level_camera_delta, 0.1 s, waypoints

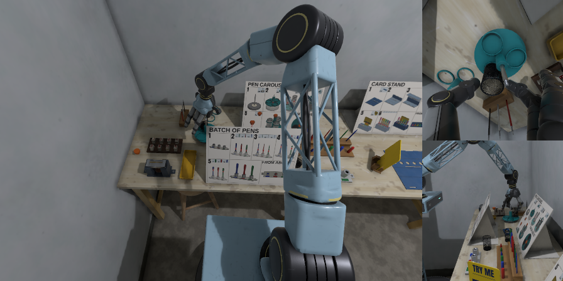R -42 791 733, -9 99 9, -70 0 -72, 53, tips 0 -39 176, 30 103 173, 0 37 178, -30 103 173. Camera 896, 0 81 59, 100 0 0

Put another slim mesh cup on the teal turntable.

R500498500500500500504t500497500i500517488m500502500r500517488
